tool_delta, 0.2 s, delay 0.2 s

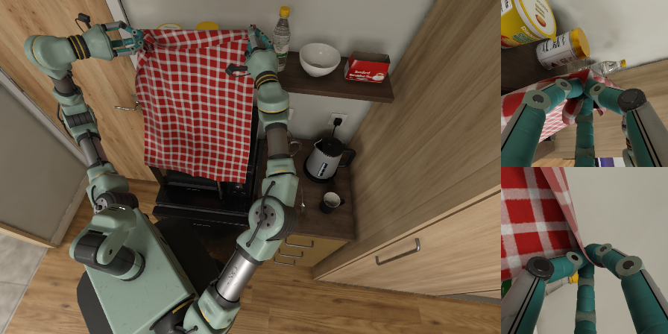R 22 415 684, -22 -22 95, 60 -80 -4, 0, tips 0 -2 146, 8 4 149, -5 5 148. L -323 459 726, 77 17 61, 5 -98 22, 1, tips 0 6 147, 6 -7 148, -9 -5 147. Camera 1173, 3 86 51, 100 -3 0

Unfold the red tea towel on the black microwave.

R508520509499500500555t500530477i458476456m539475457 L498523503500500500548t500467474i462525459m538521463
